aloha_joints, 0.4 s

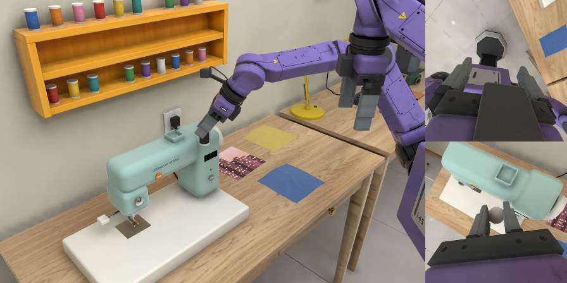R joints 152 17 22 76 121 61 15, 669 -254 1086, 58 -8 -81, -14 -99 0, 29. L joints 163 -3 59 55 45 -147 112, 356 -29 1245, 0 0 -100, 0 -100 0, 94. Torso joints 614. Camera 625 651 1556, 2 -87 -49, -100 -2 0
[2.838, -0.056, 1.032, 0.962, 0.786, -2.567, 1.956, 1.00, 2.661, 0.296, 0.390, 1.320, 2.117, 1.058, 0.259, 0.31, 0.614]

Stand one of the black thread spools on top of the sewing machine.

[2.841, -0.054, 1.033, 0.964, 0.786, -2.566, 1.956, 1.00, 2.597, 0.342, 0.416, 1.125, 2.121, 1.175, 0.024, 0.28, 0.613]
